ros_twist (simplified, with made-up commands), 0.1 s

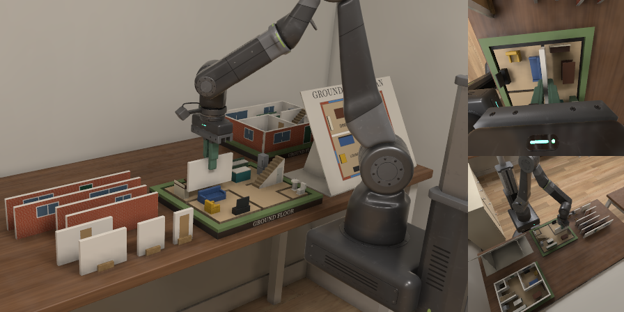R 421 224 914, 0 0 -100, 100 -1 0, 7. Base. Camera -667 1121 1460, 70 -63 -35, -65 -76 6

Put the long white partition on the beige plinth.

twist: {linear: {x: 0.000, y: 0.002, z: -0.034}, angular: {x: 0.00, y: 0.00, z: 0.00}}
gripper: {position: 0.000}
cmd_vel: {linear: {x: 0.000, y: 0.000}, angular: {z: 0.00}}
